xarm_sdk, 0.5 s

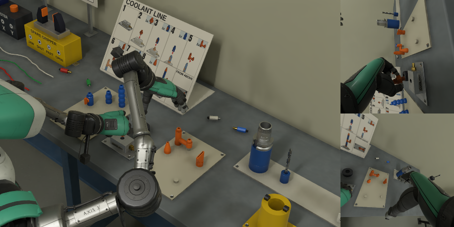R 558 -6 277, 0 0 -100, 100 0 0, 96, tips 15 -12 123, 21 106 124, 4 106 125, -13 107 122, -28 104 102. L 525 174 85, 45 58 -68, -85 51 -13, 13, tips 15 -28 124, 16 -65 125, 7 -45 62, -10 -43 56, -22 -42 51. Camera -70 -1083 1249, 41 67 -62, 86 -50 3
right.set_servo_cartesian([557.6, -6.0, 277.4, -180.0, 0.0, 90.0])
right.set_gripper_position(850)
right.move_thumb(14.9, -12.0, 123.1)
right.move_index(21.1, 105.6, 124.2)
right.move_middle(3.9, 106.3, 125.3)
right.move_ring(-12.6, 106.7, 121.6)
right.move_little(-28.2, 104.3, 102.2)
left.set_servo_cartesian([524.7, 174.3, 84.8, -169.5, 46.1, -113.4])
left.set_gripper_position(112)
left.move_thumb(15.1, -27.5, 124.0)
left.move_index(15.5, -65.0, 125.0)
left.move_middle(6.8, -45.3, 62.4)
left.move_ring(-10.1, -43.1, 55.5)
left.move_little(-21.9, -41.7, 50.7)

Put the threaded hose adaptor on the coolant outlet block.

left.set_servo_cartesian([527.9, 185.3, 74.8, -174.8, 55.7, -124.7])
left.set_gripper_position(0)
left.move_thumb(16.1, -36.4, 122.0)
left.move_index(16.5, -57.6, 123.1)
left.move_middle(6.8, -45.3, 62.3)
left.move_ring(-10.2, -43.4, 55.3)
left.move_little(-21.5, -41.7, 50.7)
